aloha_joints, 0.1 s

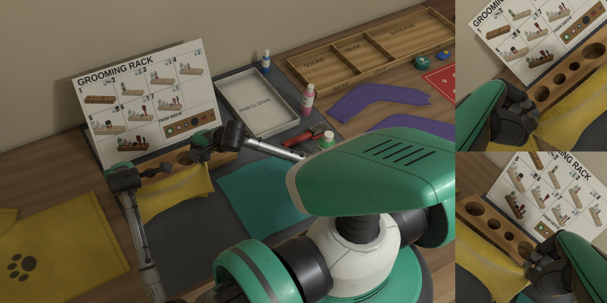R joints 47 10 -50 96 14 -89 48, 526 33 162, 1 5 -100, 100 8 1, 0, tips 17 50 120, 21 59 127, 2 54 125, -12 49 122, -28 52 109. L joints 24 22 -4 106 28 -86 3, 535 238 160, 0 -5 -100, -98 18 -1, 0, tips 16 -47 121, 22 -58 125, 3 -55 124, -12 -50 122, -28 -52 109. Torso joints 313. Base. Camera -240 456 1272, 53 -35 -77, -53 -85 3
[0.421, 0.379, -0.076, 1.859, 0.481, -1.505, 0.052, 0.00, 0.016, -0.047, 0.121, 0.022, -0.058, 0.125, 0.003, -0.055, 0.124, -0.012, -0.050, 0.122, -0.028, -0.052, 0.109, 0.813, 0.168, -0.865, 1.676, 0.242, -1.546, 0.837, 0.00, 0.017, 0.050, 0.120, 0.021, 0.059, 0.127, 0.002, 0.054, 0.125, -0.012, 0.049, 0.122, -0.028, 0.052, 0.109, 0.313, 0.000, 0.000, 0.000]

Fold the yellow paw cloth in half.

[0.395, 0.381, -0.071, 1.864, 0.479, -1.478, 0.047, 0.00, 0.021, -0.079, 0.100, 0.019, -0.034, 0.114, 0.004, -0.043, 0.119, -0.012, -0.050, 0.122, -0.028, -0.052, 0.109, 0.796, 0.178, -0.873, 1.684, 0.227, -1.529, 0.844, 0.00, 0.022, 0.078, 0.100, 0.019, 0.032, 0.113, 0.004, 0.043, 0.118, -0.012, 0.049, 0.122, -0.027, 0.052, 0.109, 0.313, 0.000, 0.000, 0.000]
